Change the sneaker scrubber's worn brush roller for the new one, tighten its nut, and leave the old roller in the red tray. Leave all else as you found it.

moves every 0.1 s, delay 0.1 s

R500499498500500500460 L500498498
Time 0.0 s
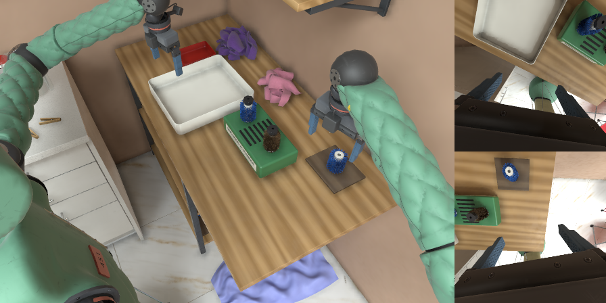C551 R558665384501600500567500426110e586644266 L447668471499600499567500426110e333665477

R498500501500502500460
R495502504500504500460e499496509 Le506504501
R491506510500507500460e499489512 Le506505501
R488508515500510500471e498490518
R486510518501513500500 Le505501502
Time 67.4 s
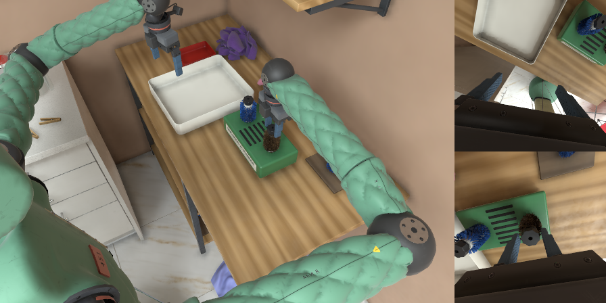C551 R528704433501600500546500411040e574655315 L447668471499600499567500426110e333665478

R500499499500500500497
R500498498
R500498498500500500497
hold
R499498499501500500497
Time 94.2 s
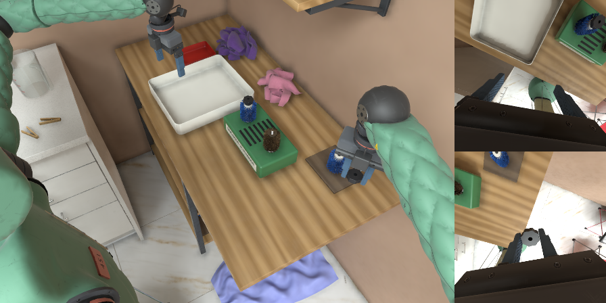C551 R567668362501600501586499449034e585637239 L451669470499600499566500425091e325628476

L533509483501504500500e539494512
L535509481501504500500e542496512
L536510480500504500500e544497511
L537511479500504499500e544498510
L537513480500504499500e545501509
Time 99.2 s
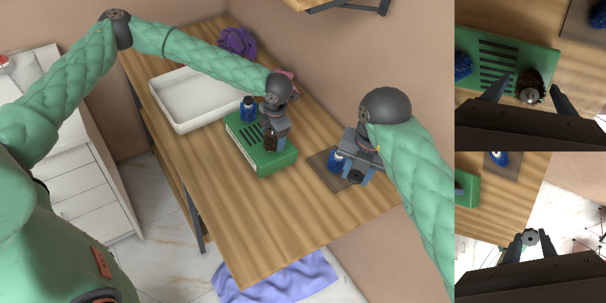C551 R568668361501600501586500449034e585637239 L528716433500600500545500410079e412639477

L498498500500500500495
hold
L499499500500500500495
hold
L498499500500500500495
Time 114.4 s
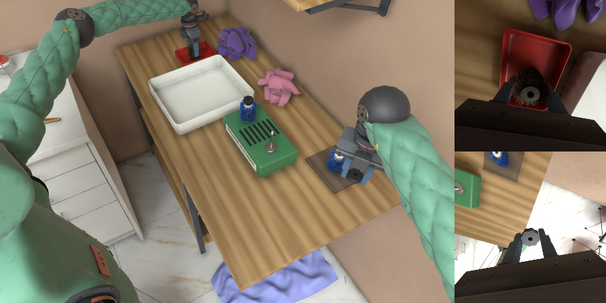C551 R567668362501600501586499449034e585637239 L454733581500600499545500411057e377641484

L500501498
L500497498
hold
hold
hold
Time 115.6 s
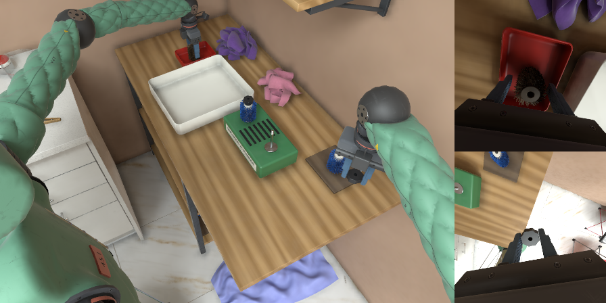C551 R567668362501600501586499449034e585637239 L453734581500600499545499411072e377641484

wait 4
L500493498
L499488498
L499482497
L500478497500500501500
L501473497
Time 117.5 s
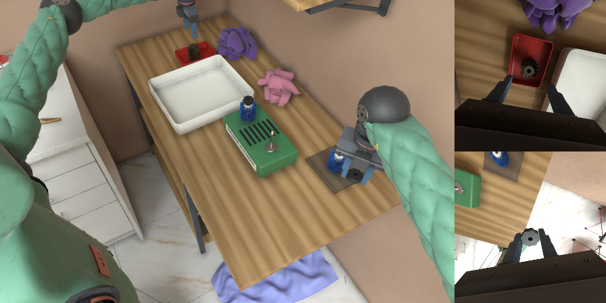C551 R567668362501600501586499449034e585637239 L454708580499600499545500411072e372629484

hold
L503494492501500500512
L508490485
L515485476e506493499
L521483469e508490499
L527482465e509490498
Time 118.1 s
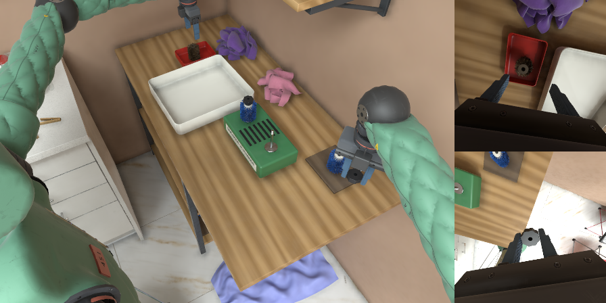C551 R567668362501600501586499449034e585637238 L457706575499600500545500411084e369626483

L529485462e511493499
L531491460e513496499
L532495459e517497500
L533498458e519498500
L532500458e520499500
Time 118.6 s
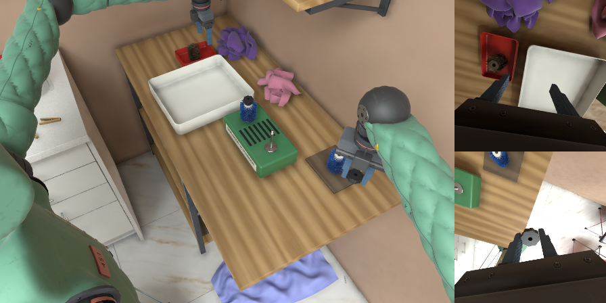C551 R567668362501600501586499449034e585637239 L473700553499600500545501411084e369619482

L532499458e522499500
L532497459e523498499
L531496461e524498499
L531497460e526499499
L531497462e529500499
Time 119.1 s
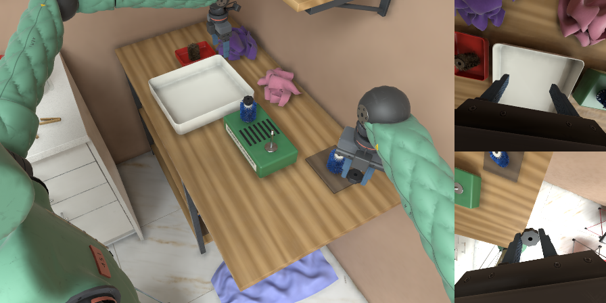C551 R567668362501600501586499449034e585637239 L488700533499600500545501411084e374616482

L531498463e530500498
L533500460e532501498
L534501459e534500497
L535500459e537500496
L536497460e538501495
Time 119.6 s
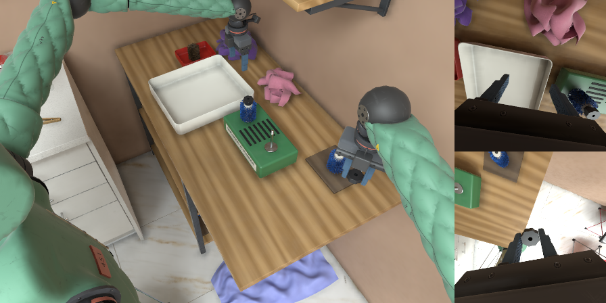C551 R568668362501600501586500449034e585637239 L507701511499600500545501411084e388613480

L535497459e538500494
L533497460e537502494
L533496459e538500492
L532497461e538501491
L532497462e539504491
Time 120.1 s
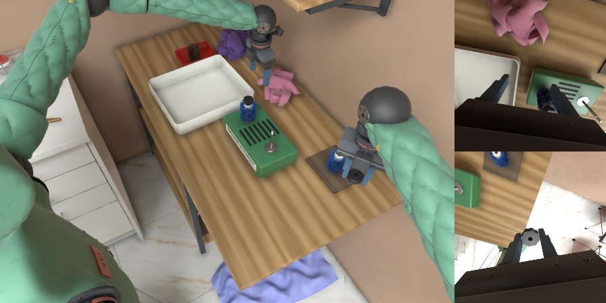C551 R568668362501600501586500449034e585637239 L524700490499600500545501411084e403610476

L532498462e539504490
L531499462500500499500e539504489
L531498461e540505488
L532499461e541506486
L532501462e543508485
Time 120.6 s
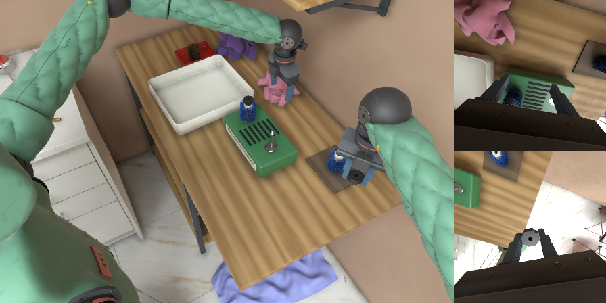C551 R568668361501600501586500449034e585637239 L541700469499600500545501411084e420609470

L533505461e544510483
L533508461e545512482
L531510462e544514481
L530511462e543515480
L530512462e543518479
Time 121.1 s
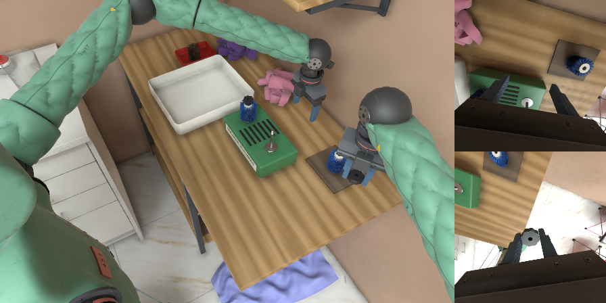C551 R568668361501600501586500449034e585637239 L557703450499600500545501411084e435611463

L530512464e542519478
L530514465e543521476
L530515466e541522475
L527514468e539522475
L521512472e532520478
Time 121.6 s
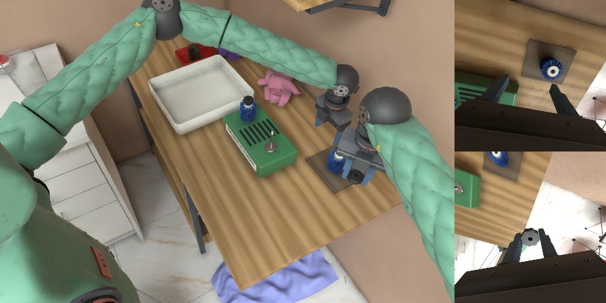C551 R568668361501600501586500449034e585637239 L573711431499600500545501411084e454616452

L515508479e525517482
L511505486e520514485
L505502494e514513490
hold
hold
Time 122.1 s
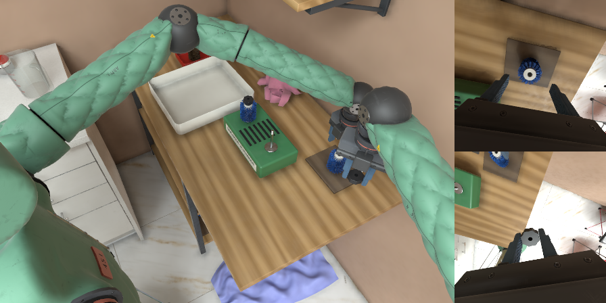C551 R568668361501600501586500449034e585637239 L581716421499600500545500411084e462620445

L499498500
hold
hold
L498499500
L497499501
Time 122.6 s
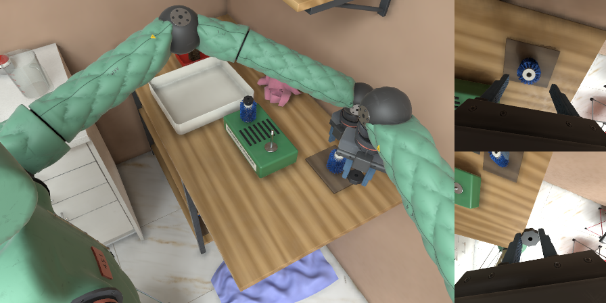C551 R568668361501600501586500449034e585637239 L581716421499600500545500411084e462620445

hold
hold
hold
L499500501
L500503502
L501508503
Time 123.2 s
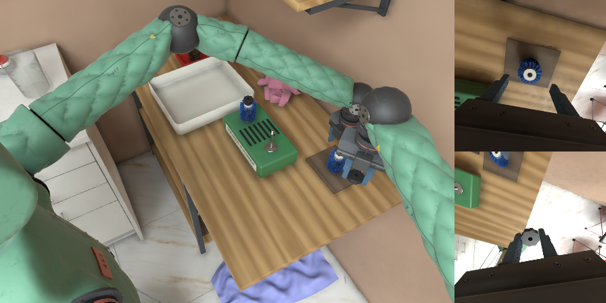C551 R568668361501600501586500449034e585637239 L581717421499600500545500411084e462620445

L502512504499500500500
L501515503
L500517502
L499517501e510518493
L498516501
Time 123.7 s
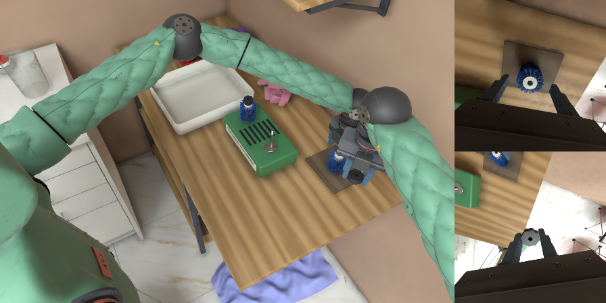C551 R568668362501600501586500449034e585637239 L583724422499600499545500411084e464626445

L498514500
L498513501
L499509501
L499506500
hold
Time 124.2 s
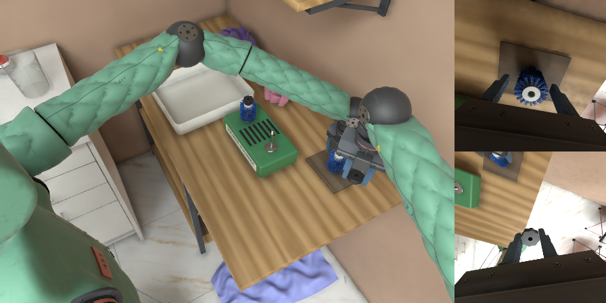C551 R568668361501600501586500449034e585636239 L583732423499600499545500411084e465631444

hold
hold
hold
L498499499501500500495
L498499498
hold
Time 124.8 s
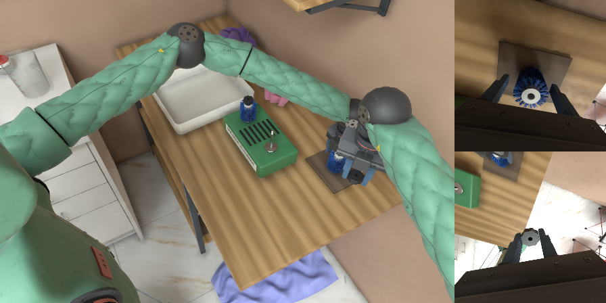C551 R568668361501600501586500449034e585636239 L582733423499600500545500411084e465631444

L498498499500500500495
hold
L499498500500500499495
L499498500
L498498500500500500495
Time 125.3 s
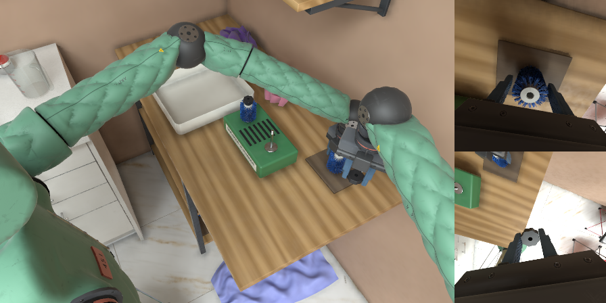C551 R568668361501600501586500449034e585636239 L582733422500600500545500411070e465631444

hold
L499498500500500500495
hold
L499498500500500500495
hold
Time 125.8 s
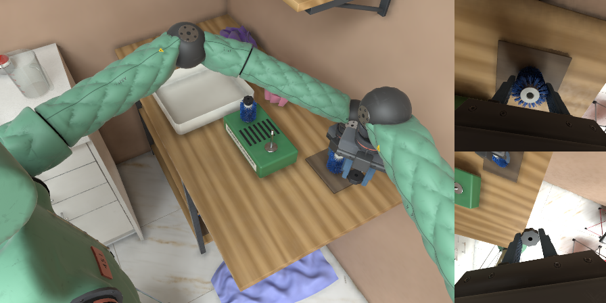C551 R568668361501600501586500449034e585636239 L582733422499600500545500411057e465631444

L498498500500500500495
hold
hold
L498493499
L498487499
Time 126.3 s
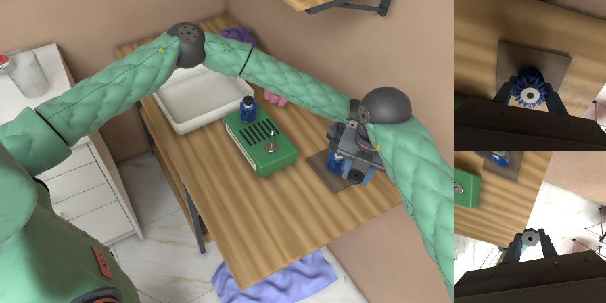C551 R568668361501600501586500449034e585636239 L582732422499600500545500411057e465631444

L499479500e503495495
L499473501
L496468501
L491468501
L487466501e492488504
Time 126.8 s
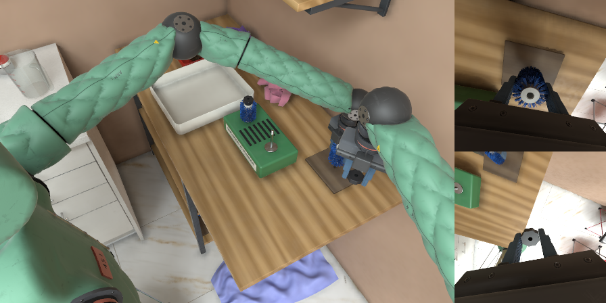C551 R568668361501600501586500449034e585636239 L581719423499600500545500411057e462623446

L484468500e491486504
L480469501e489487506
L477471502e487489508
L476473503e484489509
L474475504e484489509
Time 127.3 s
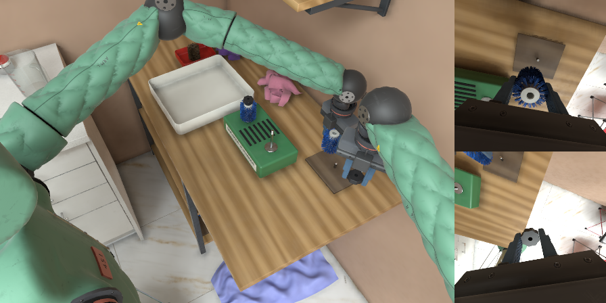C551 R568668361501600501586500449034e585637239 L572706423500600500545500411057e454613450

L472477505e482490510
L470478505e480492511
L469480506e480493511
L469482506e480493510
L469484506e479494510
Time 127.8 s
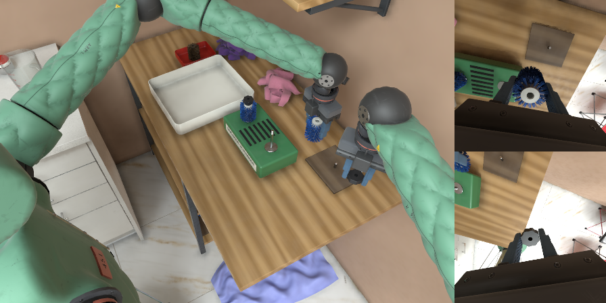C551 R568668361501600501586500449034e585637239 L556694427500600500545500411057e438602459

L468488506e480497510
L468490507e478498511
L467493507e478500511
L467496506e478501510
L467498505e478502510
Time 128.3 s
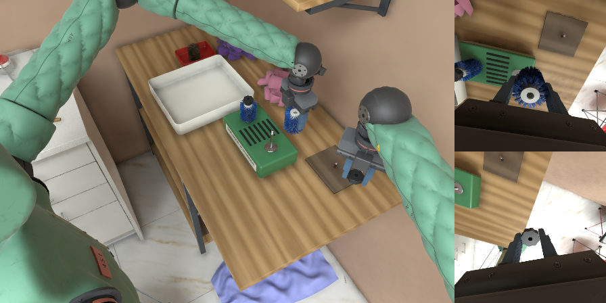C551 R568668361501600501586500449034e585637239 L540691431500600500545500411057e423598465

L471500504e482504509
L475500504e486504507
L481501503e491505505
L486500503e494505504
L492500502e500506502
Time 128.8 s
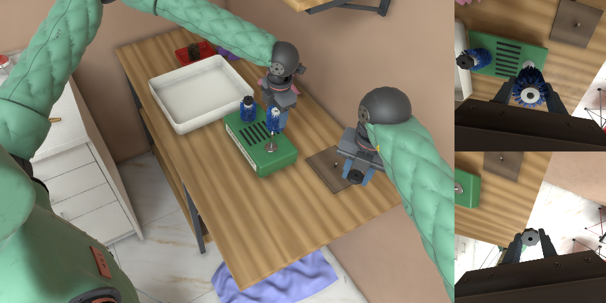C551 R568668361501600501586500449034e585637239 L529691433499600500545500411057e414598469

L496499501e504506501
Le506505500
hold
hold
L498499500
L498501500
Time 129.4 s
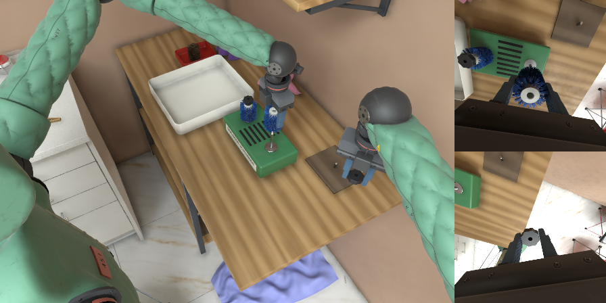C551 R568668361501600501586500449034e585637239 L528692433499600500545500411057e413598469

L499502500
L499503500
L499503500
L499504501500500499500
L499504501
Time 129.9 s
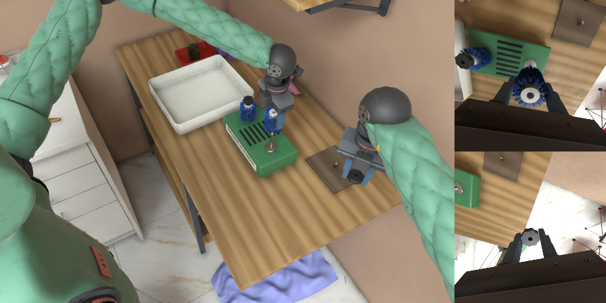C551 R568668361501600501586500449034e585637239 L528694433499600500545500411057e413599470

L498504500
L499504500
L499505500
L499505499
L499504499
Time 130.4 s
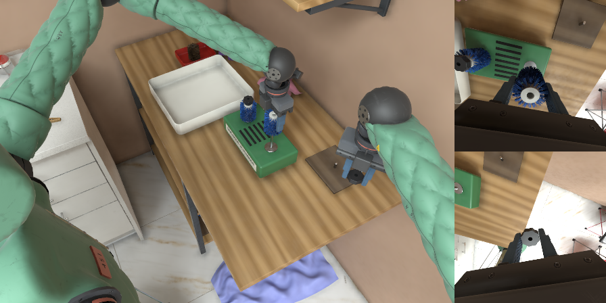C551 R568668361501600501586500449034e585637239 L529697434500600500545500411057e413600470

L499504500
L499504500
L498504500
L498504500e508506499
L498505500e508506499
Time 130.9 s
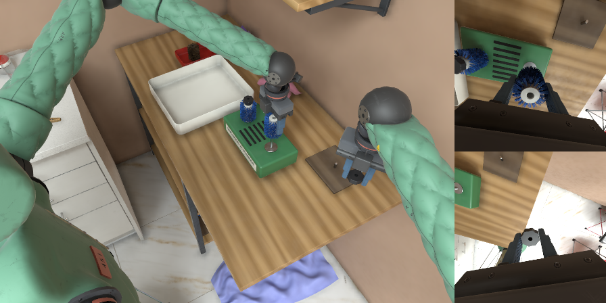C551 R568668361501600501586500449034e585637239 L529700433500600500545500411057e414602470

L498504500e508506499
L498504500
L498504500
L498505500
L498504499
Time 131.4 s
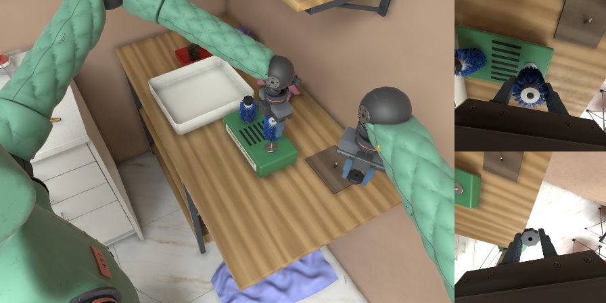C551 R568668361501600501586500449034e585637239 L528703433500600500545500411057e415603470

L498504499
L498504500
L498505500
L498505500
L498505500
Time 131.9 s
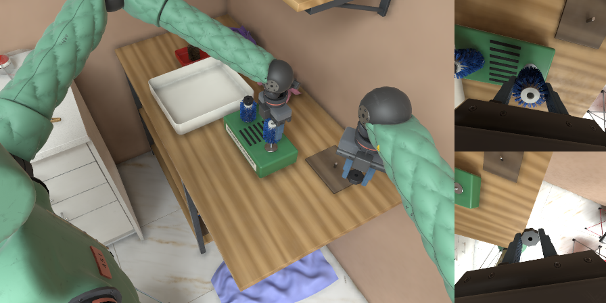C551 R568668361501600501586500449034e585637239 L528706433500600500545500411057e415604471

L498504500
L498504499
L498505499
L499505499
L499505499
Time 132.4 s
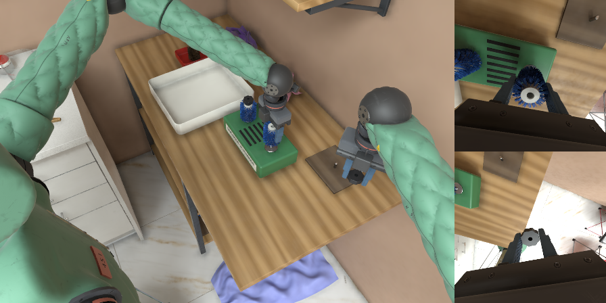C551 R568668361501600501586500449034e585637239 L528710433500600500545500411057e416607471

L498504499
L498504500
L498505500e508507499
L499505500e508507499
L499504500e508508499
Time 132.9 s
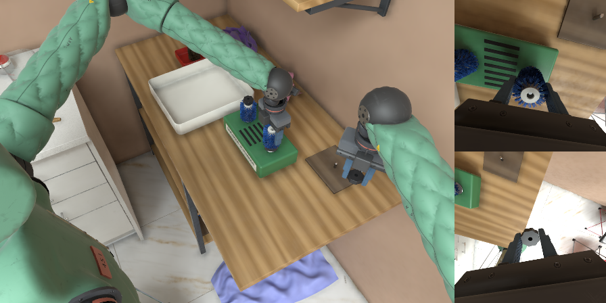C551 R568668361501600501586500449034e585637239 L528713433500600500545500411057e417608471

L498504500e507509500
L498504500e507509500
L499504500e509509499
L499504500e508509499
L500503500e508508499
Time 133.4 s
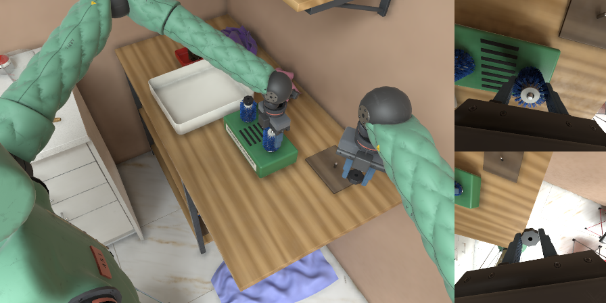C551 R568668361501600501586500449034e585637239 L528716433500600500545500411057e418609471

L500502501
L499501500
L499502500
hold
L499499500
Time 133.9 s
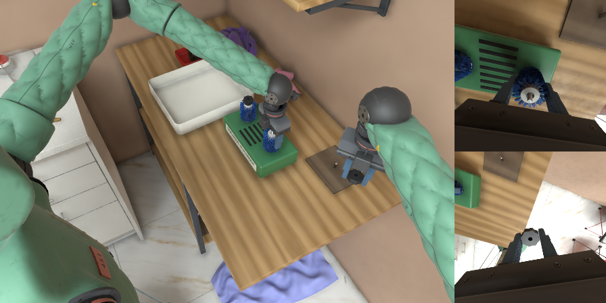C551 R568668361501600501586500449034e585637239 L529717433500600500545500411057e419610471

hold
hold
hold
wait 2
L499499500500500500527
hold
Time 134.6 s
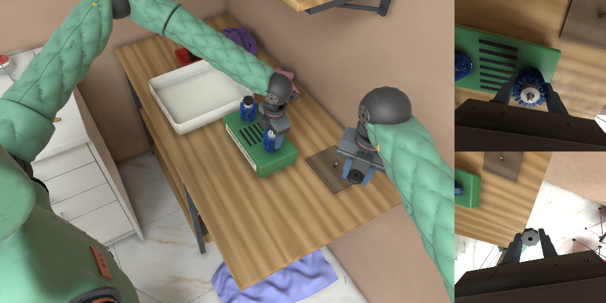C551 R568668361501600501586500449034e585637239 L529717433500600500545500411057e419610471

hold
hold
hold
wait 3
L499498500
L499492500
